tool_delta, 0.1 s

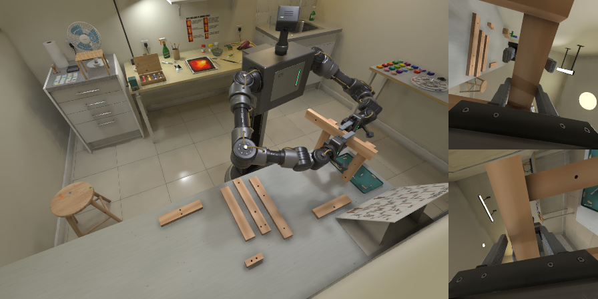R 548 650 664, 84 1 55, -1 100 1, 67. L 529 648 712, -84 0 -55, 1 -100 -1, 47. Base. Camera 975, -1 73 69, 100 2 0

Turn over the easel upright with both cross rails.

R499500500500500500460 L500501500500500500490 B500500500
